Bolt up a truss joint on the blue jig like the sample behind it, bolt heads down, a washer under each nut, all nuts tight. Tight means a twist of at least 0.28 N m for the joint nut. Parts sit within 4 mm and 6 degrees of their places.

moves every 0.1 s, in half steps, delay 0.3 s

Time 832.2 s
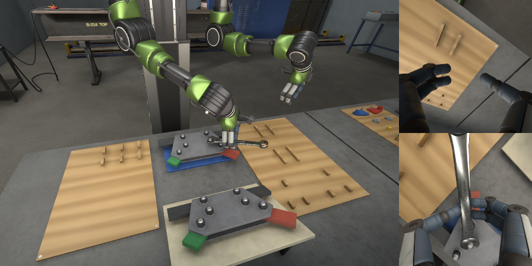C539 R538617379528596492457505410014t500485628i512516630m488516629e449537418 L599595424500600500575500566047t500533629i512468631m488469630e525545473

hold
R495498496498504499500
hold
hold
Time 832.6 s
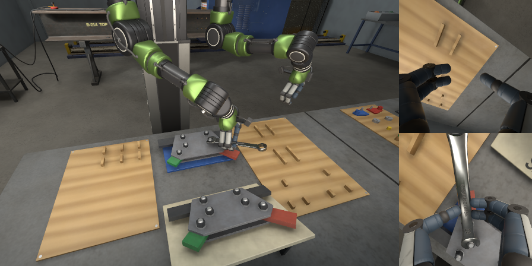C539 R537617377528596490448506415014t500484629i512516629m488516629e447538419 L599595424500600500575500566047t500533629i512468631m488469630e525545473

R497498500500500500500
R496498499500502500500
R490498490500514500500
R484498484500528500500
R484498484500526500500
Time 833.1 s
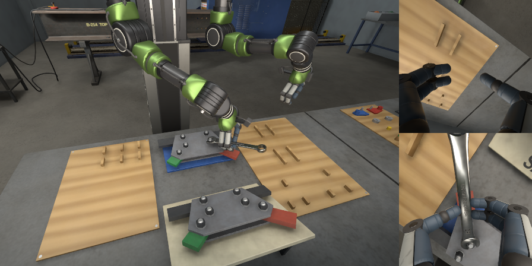C539 R536617377528595489446506416014t500485628i512516629m488516629e447539420 L599595424500600500575500566047t500533629i512468631m488469630e525545473

R487498488500518500500
hold
R494498495
hold
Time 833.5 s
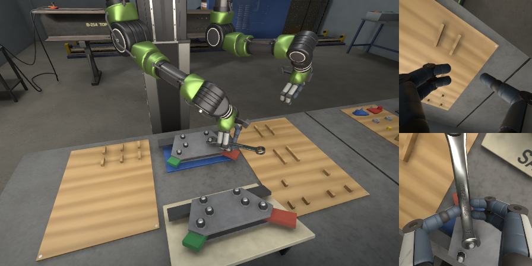C539 R535617375526596486438506422014t500484629i512515629m488516629e445539421 L599595424500600500575500566047t500533629i512468631m488469630e525545473

hold
R494498495498506499500
R490498493498510499500
R490498493500510500500
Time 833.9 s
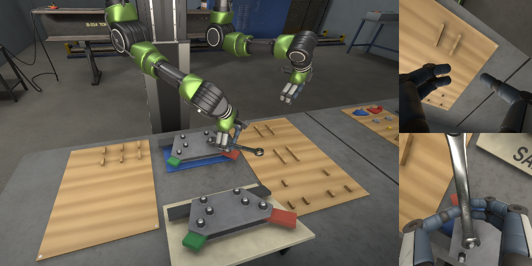C539 R535617374525596485435506424014t500484629i512515629m488516629e444540421 L599595424500600500575500566047t500533629i512468631m488469630e525545473

hold
R494498495500504500500t500514492m500490494
hold
hold
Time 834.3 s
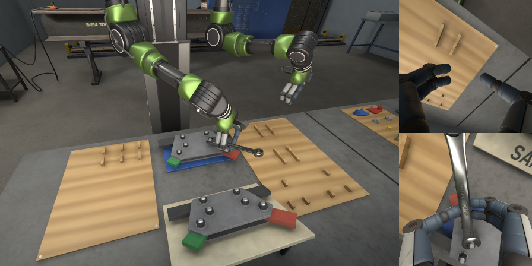C539 R534617374525595484432506426014t500484629i512515629m488516629e443540422 L599595424500600500575500566047t500533629i512468631m488469630e525545473

hold
R500498503498492499500
R506498509500486500500
R511496508500486500500
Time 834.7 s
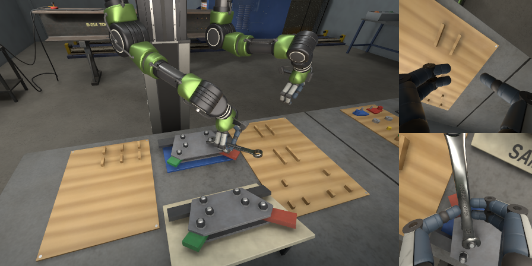C539 R534617373525596484431506428014t500484629i512515629m488516629e443540422 L599595424500600500575500566047t500533629i512468631m488469630e525545473

R515494503
R516490499
R518486496
R517484493
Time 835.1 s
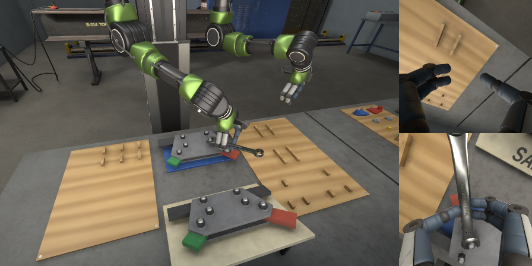C539 R535617374526596485436505423014t500485628i512516629m488516629e445539421 L599595423500600500575500566047t500533629i512468631m488469630e525545473

R519480494
R516474499500494500500
R516468504500486500500
R524472515501474498500
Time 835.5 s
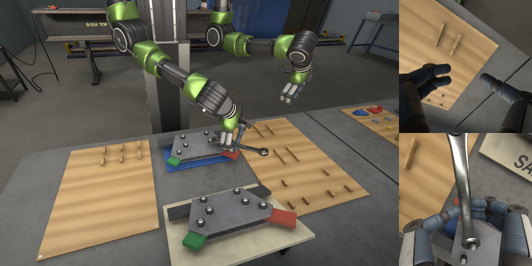C539 R539615373526596485436505423014t500485628i512516629m488516629e448538419 L599595424500600500575500566047t500533629i512468631m488469630e525545473

R535482523501464498500
R543490529500456500500
R548492529500452500500
R548492529500450500500
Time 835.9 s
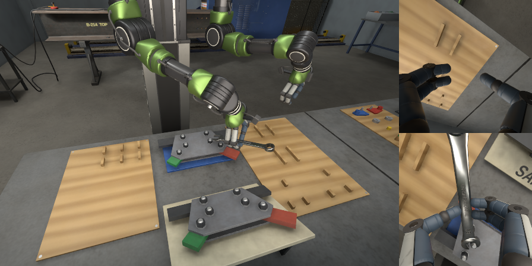C539 R542611374527596488443506418014t500485628i512516629m488516629e450537418 L599595424500600500575500566047t500533629i512468631m488469630e525545473

R548494529500450500500
R548500529500452500500
R543508526500456500500
R529516521501468498500
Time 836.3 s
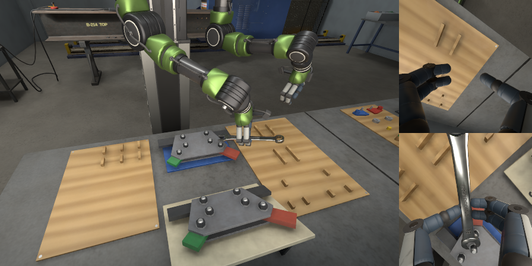C539 R550611379529595495466505406014t500485628i512516629m488516629e459532413 L599595424500600500575500566047t500533629i512468631m488469630e525545473

R514520515
R501516508
hold
hold
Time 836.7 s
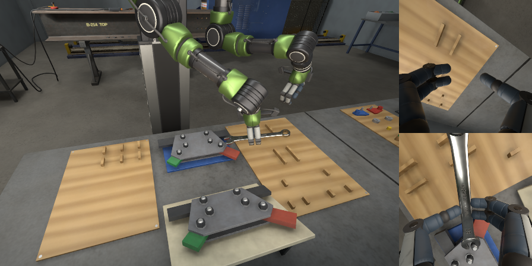C539 R557613383530595502489506401014t500485628i512516629m488516629e474518405 L599595424500600500575500566047t500533629i512468631m488469630e524545473

hold
R496498502499500502500
hold
hold
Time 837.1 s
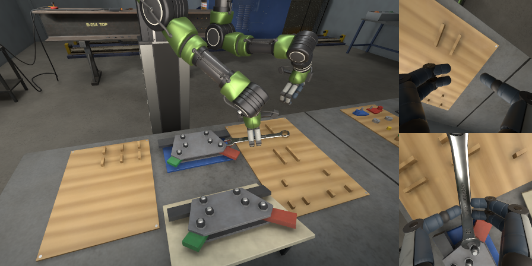C539 R557615383530595503490506401014t500485628i512516629m488516629e477516404 L599595424500600500575500566047t500533629i512468631m488469630e524545473

hold
R488496503501498498500
R478498504503496500500
R470500503
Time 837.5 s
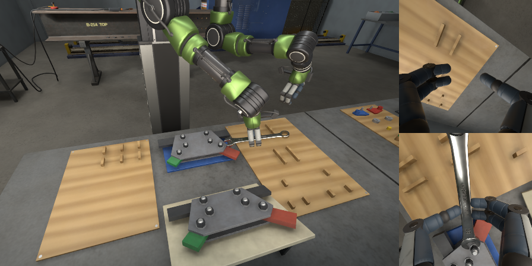C539 R557615383530596502490505401014t500485628i512516629m488516629e478515404 L599595424500600500575500566047t500533629i512468631m488469630e524545473

R473500500
R476502500
R480502498
R480504498
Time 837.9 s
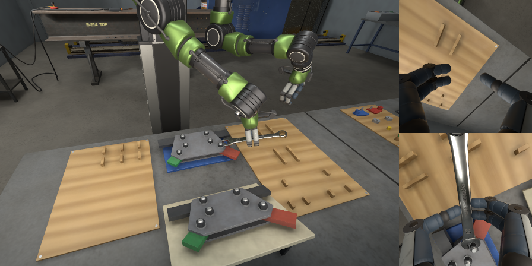C539 R554615383530595504491507401014t500485628i512516629m488516629e473519405 L599595424500600500575500566047t500533629i512468631m488469630e524545473

R481502499
R481502499
R481504499
R486502499
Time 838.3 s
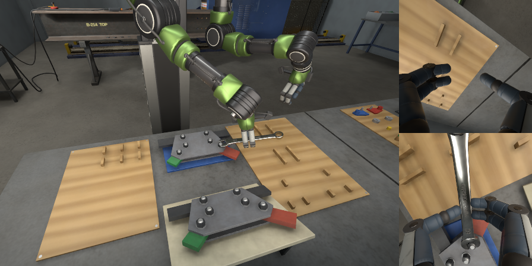C539 R551616382530595504492507401014t500485628i512516629m488516629e471522406 L599595424500600500575500566047t500533629i512468631m488469630e524545473

hold
hold
hold
hold
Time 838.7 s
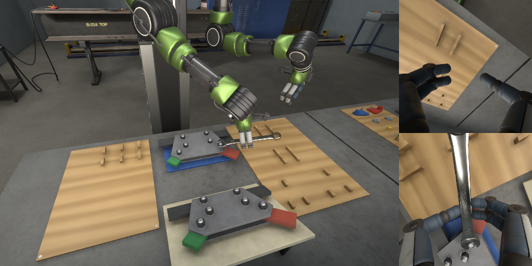C539 R549616382530595504492507401014t500485628i512516629m488516629e469523406 L599595424500600500575500566047t500533629i512468631m488469630e524545473

R494496491500514500500
R492496480500526500500
R491496471498538499500
R489496467498542499500
R486498468498544499500
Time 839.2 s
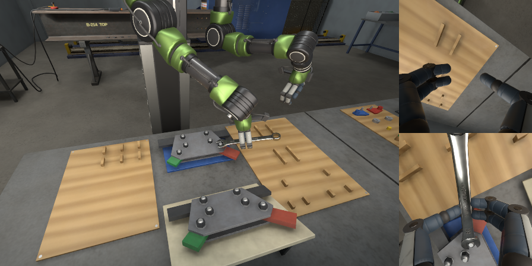C539 R549617381530596502486507401014t500485628i512516629m488516629e467525407 L599595424500600500575500566047t500533629i512468631m488469630e524545473

R485498469500542500500
R486498478500532500500
hold
hold
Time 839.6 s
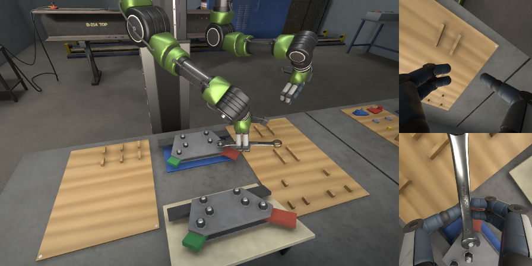C539 R548616376529595496467506406014t500485628i512516629m488516629e463528409 L599595424500600500575500566047t500533629i512468631m488469630e524545473

hold
R496498499
hold
R496498499501502498500
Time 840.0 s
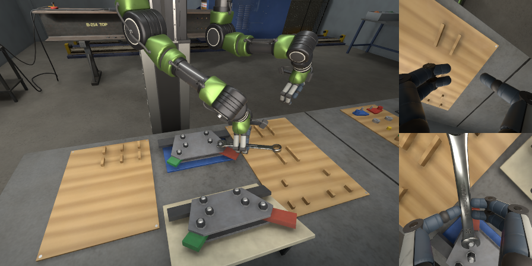C539 R547616374529596493457506410014t500485628i512516629m488516629e460530411 L599595424500600500575500566047t500533629i512468631m488469630e524545473

R492498494501508498500
R490496490500516500500
R486498485500522500500
R484498484498524499500
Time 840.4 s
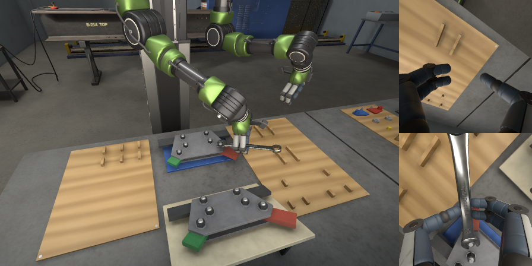C539 R547616374529595493456507410014t500485628i512516629m488516629e460530411 L599595424500600500575500566047t500533629i512468631m488469630e524545473

R488498486498518499500
R490498493
hold
hold
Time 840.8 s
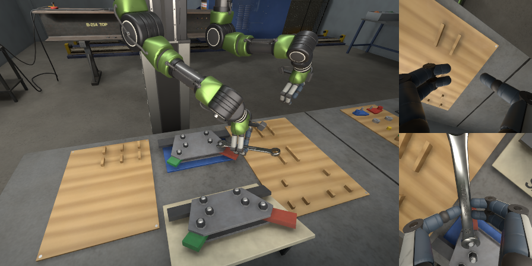C539 R546616371528595489446506416014t500485628i512516629m488516629e457533412 L599595424500600500575500566047t500533629i512468631m488469630e524545473

hold
hold
R489498492500514500500
R483498486500524500500
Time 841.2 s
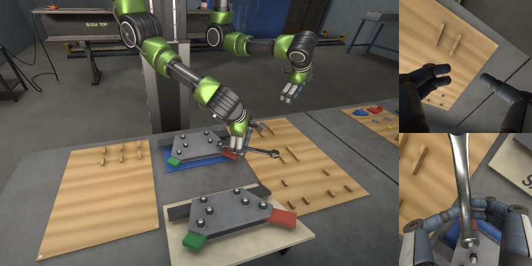C539 R545616371528595488444506417014t500485628i512516629m488516629e456533413 L599595424500600500575500566047t500533629i512468631m488469630e524545473

R483498486500524500500
hold
hold
hold
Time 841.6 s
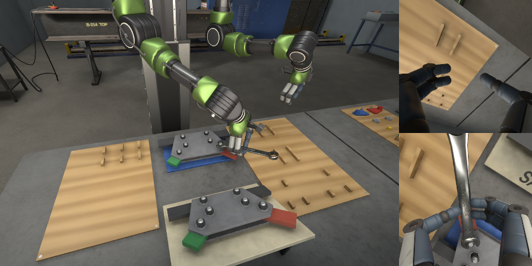C539 R544616370527595486438506422014t500485628i512516629m488516629e455534413 L599595424500600500575500566047t500533629i512468631m488469630e524545473

hold
hold
R489498495500512500500
R483498490500524500500
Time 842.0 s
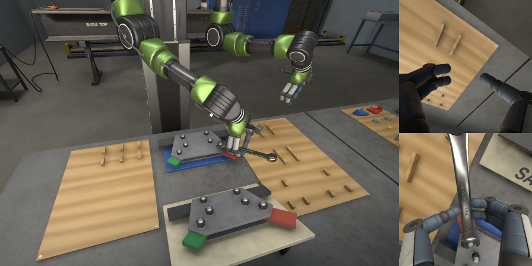C539 R544616369526595485434506425014t500485628i512516629m488516629e454535414 L599595424500600500575500566047t500533629i512468631m488469630e524545473

R483498490500522500500
R486500492
hold
hold
